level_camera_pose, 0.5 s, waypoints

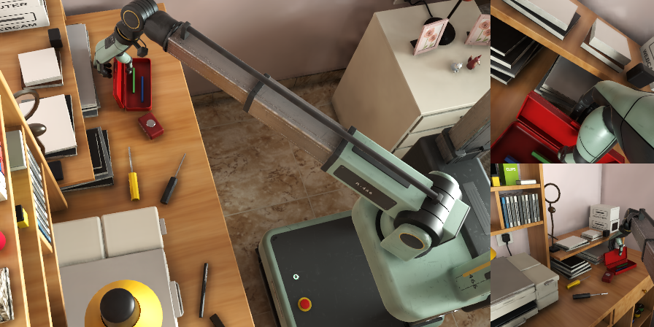R -194 1304 856, 19 98 1, -97 19 -13, 38, tips 15 21 124, 21 74 125, 4 74 125, -13 73 122. Camera 2142, 11 90 41, 99 -12 0
R451826464519598501403519487038t500500500i500500500m500500500r500500500

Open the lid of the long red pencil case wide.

R453803464507600501401507492068t500485500i500515500m500514500r500516500
